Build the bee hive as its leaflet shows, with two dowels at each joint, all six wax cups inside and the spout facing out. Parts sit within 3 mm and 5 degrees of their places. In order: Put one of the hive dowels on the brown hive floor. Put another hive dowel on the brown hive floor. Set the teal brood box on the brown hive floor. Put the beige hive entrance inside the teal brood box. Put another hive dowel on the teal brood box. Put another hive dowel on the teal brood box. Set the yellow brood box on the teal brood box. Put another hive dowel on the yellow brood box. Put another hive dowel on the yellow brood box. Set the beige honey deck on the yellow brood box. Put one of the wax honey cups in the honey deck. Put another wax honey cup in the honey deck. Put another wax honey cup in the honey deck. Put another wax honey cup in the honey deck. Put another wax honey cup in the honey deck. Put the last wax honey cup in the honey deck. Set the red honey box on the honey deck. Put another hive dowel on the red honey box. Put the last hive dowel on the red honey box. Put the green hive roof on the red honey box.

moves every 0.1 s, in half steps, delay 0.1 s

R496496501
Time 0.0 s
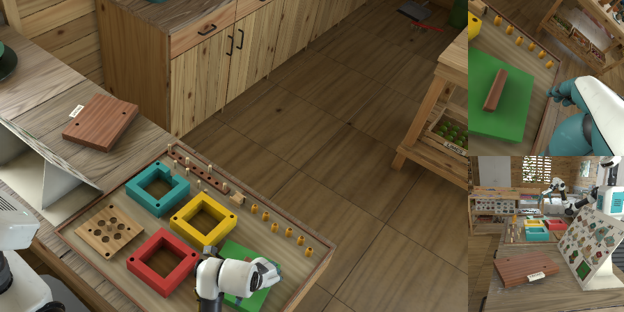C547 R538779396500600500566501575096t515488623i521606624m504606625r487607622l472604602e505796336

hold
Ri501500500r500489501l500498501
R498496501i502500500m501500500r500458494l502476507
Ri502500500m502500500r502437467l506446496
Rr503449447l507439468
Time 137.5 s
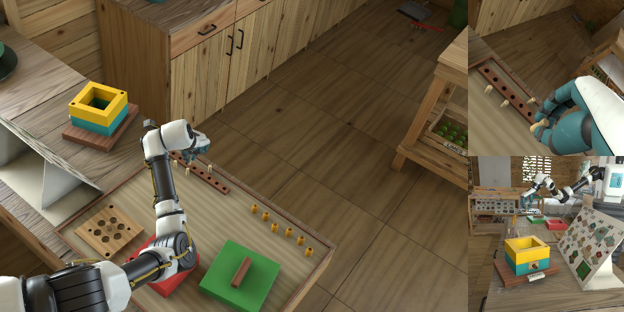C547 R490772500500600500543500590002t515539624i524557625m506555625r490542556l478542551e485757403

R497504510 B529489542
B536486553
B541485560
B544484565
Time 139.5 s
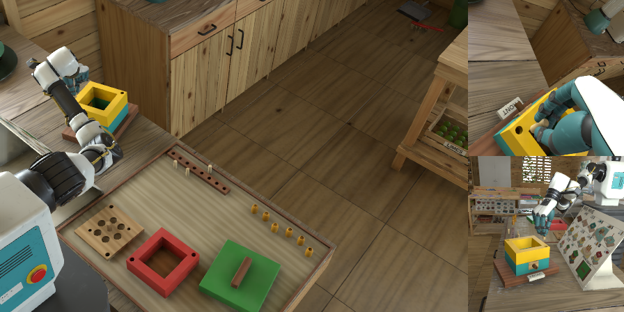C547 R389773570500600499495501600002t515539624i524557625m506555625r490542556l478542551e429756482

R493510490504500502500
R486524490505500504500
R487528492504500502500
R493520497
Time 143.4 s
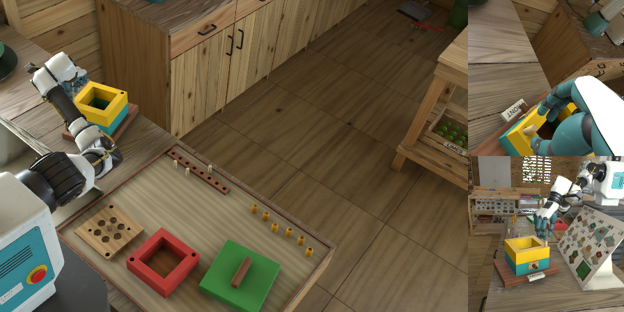C547 R387775569499600502495498600028t515525624i523568625m506568625r490541565l478540559e428758481

Rl500499501
R500496497
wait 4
R499496498
hold
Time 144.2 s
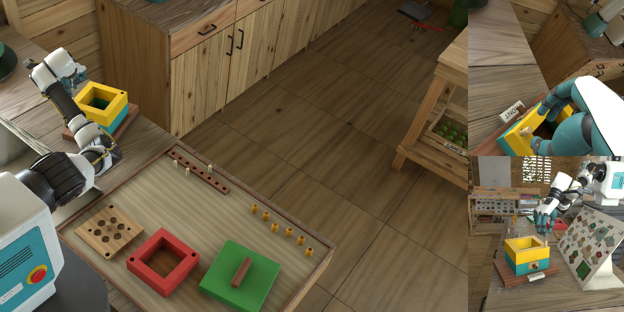C547 R387772569499600502495498600028t515525624i523568625m506568625r490540566l478539560e428757482

hold
hold
B500501495
B500505482
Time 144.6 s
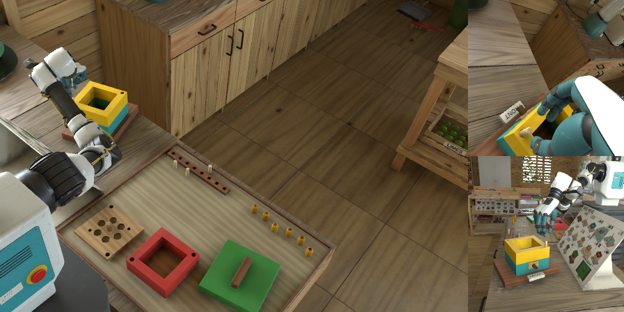C547 R387772569499600502495498600028t515525624i523568625m506568625r490540566l478539560e428757482

B499510464
B498514449
B498516442
B499516443
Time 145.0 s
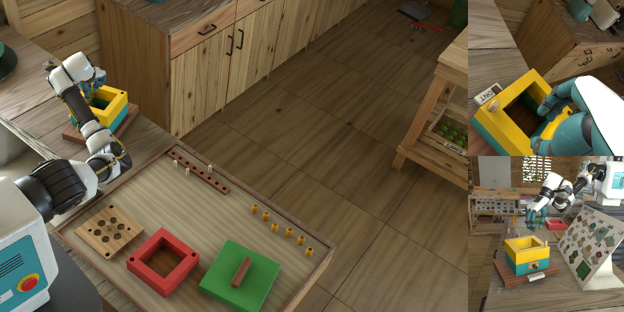C547 R407772565499600502507498600028t515525624i523568625m506568625r490540566l478539560e436757475

B499513451
B499509466
B500505483
B500502487
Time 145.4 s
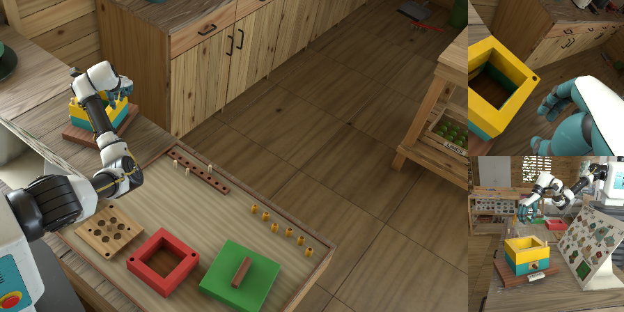C547 R428772557499600502520498598028t515525624i523568625m506568625r490540566l478539560e446757463

B499502476
B498505459
B498507447
B497507441
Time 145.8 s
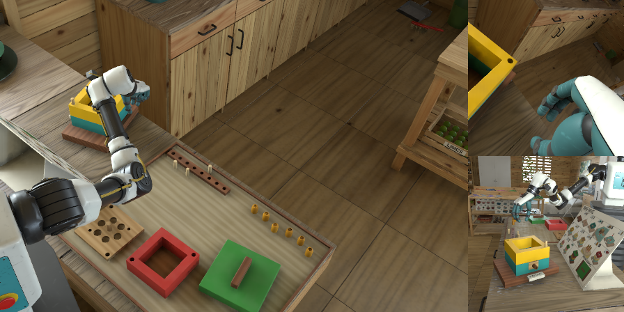C547 R444773553499600502529498596028t515525624i523568625m506568625r490540566l478539560e452757457

B497506444
B498506453
B499504468
B500502486
